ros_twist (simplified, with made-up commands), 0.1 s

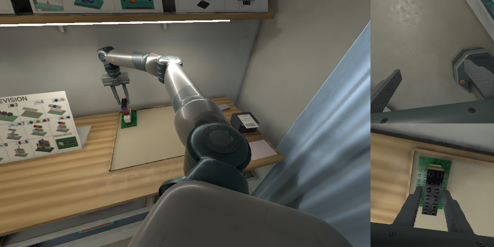R 646 -637 136, 0 1 -100, -83 -56 -1, 42. L 495 489 425, 0 0 -100, 0 -100 0, 128. Base. Head -72 41. Camera 80 -81 579, 22 -72 -66, -95 -30 0

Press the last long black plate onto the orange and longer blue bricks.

right_twist: {linear: {x: -0.005, y: 0.000, z: 0.010}, angular: {x: 0.00, y: 0.00, z: 0.00}}
right_gripper: {position: 0.042}
left_twist: {linear: {x: 0.000, y: 0.000, z: 0.000}, angular: {x: 0.00, y: 0.00, z: 0.00}}
left_gripper: {position: 0.128}
cmd_vel: {linear: {x: 0.000, y: 0.000}, angular: {z: 0.00}}
head: {pan: 0.00, tilt: 0.00}
